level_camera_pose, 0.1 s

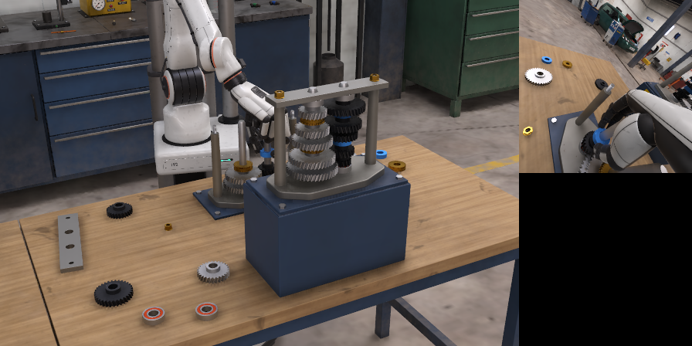R 5 741 1737, 0 100 0, 91 0 -42, 31, tips 22 39 176, 34 91 178, 8 91 177, -14 61 79, -32 59 72. Base. Camera 1676, -1 43 91, 100 2 0
R501685684500600500591500458031t500500500i500500500m500500500r500500500l500500500 B500500500

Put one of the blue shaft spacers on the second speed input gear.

R501685684500600500591500458016t501511498i499494499m500495499
